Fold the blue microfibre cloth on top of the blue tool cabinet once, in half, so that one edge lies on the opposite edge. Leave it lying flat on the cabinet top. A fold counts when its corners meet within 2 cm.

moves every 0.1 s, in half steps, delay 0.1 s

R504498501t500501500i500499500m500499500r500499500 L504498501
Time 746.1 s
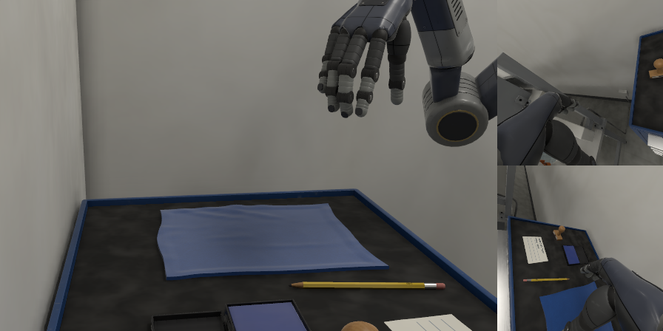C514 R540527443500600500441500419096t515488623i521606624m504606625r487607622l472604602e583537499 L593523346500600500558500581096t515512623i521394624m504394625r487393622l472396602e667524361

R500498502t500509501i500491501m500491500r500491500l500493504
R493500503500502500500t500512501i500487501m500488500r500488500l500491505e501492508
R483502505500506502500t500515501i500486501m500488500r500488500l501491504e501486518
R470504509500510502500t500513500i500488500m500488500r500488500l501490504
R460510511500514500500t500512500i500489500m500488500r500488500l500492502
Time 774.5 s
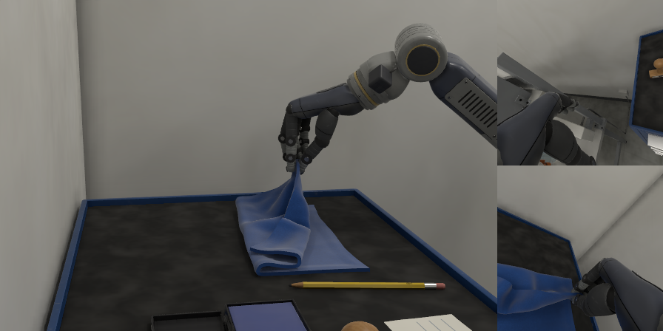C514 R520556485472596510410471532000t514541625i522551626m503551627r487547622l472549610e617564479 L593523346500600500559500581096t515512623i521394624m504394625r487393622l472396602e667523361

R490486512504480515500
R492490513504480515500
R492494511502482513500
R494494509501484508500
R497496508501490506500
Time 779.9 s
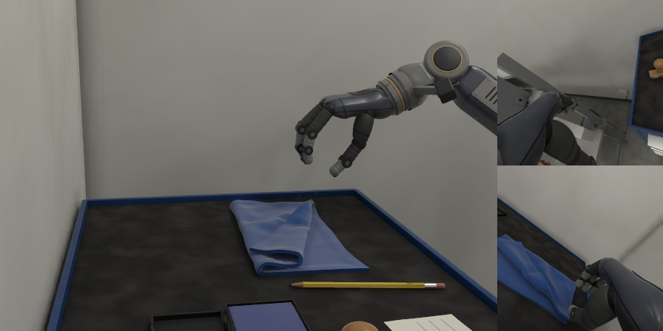C514 R530556490458591494410458487032t515523624i521570625m504571625r488571622l473573609e628567470 L593523346500600500559500581096t515512623i521394624m504394625r487393622l472396602e667523361

hold
R502498500t500495500i500505500m500505500r500505500l500505500
R501498496501504496500t500490500i500510500m500510500r500510500l500509500
R499498492501508492500l500509500
R498496489502510490500
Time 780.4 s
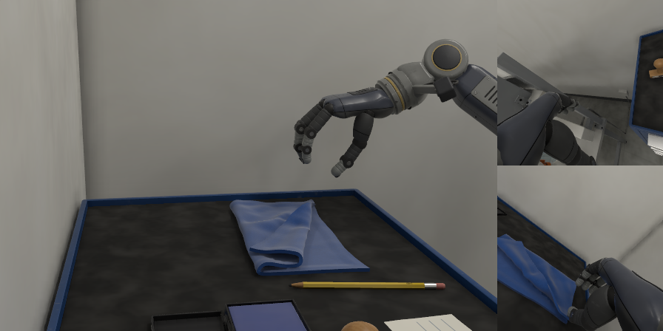C514 R530556489460592495409460489046t515516624i521577625m504578625r488578622l473580610e628567470 L593523346500600500558500581096t515512623i521394624m504394625r487393622l472396602e667523361

R498496487500510486500m500501500
R496496485501512484500
R496496485501514482500
R495496483501516482500
R495496483499516480500
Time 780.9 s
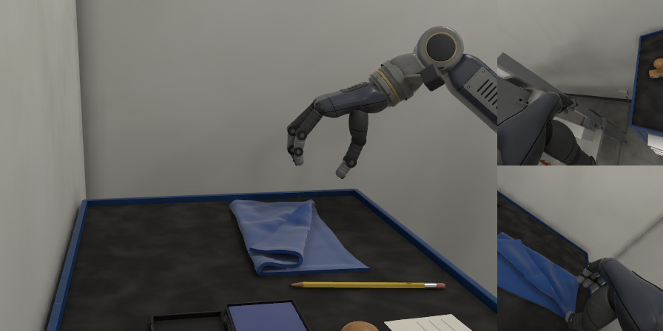C514 R529556486472596499404472498052t515513624i521580625m504580625r488580622l473583610e623566473 L593523346500600500559500581096t515512623i521394624m504394625r487393622l472396602e667523361

R495496483499518480500
R495496483499518480500
R495498483497518479500
R492498485495518479500
R491500482496520477500
